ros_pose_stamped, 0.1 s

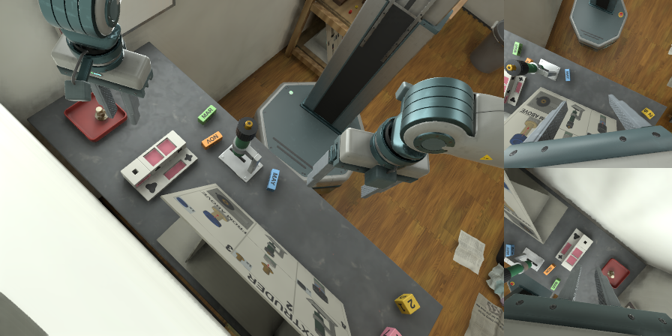R 755 -300 978, 0 0 -100, 41 -91 0, 34. L 607 112 1008, 0 0 -100, -48 88 0, 100. Camera 919 11 1543, -39 -8 -92, -59 78 18
right_pose: {position: {x: 0.7552, y: -0.3002, z: 0.9778}, orientation: {x: -0.978, y: -0.208, z: 0.001, w: 0.000}}
right_gripper: {position: 0.0336}
left_pose: {position: {x: 0.6068, y: 0.1116, z: 1.0080}, orientation: {x: -0.249, y: 0.969, z: 0.000, w: 0.002}}
left_gripper: {position: 0.1003}

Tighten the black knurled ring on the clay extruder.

finished: true
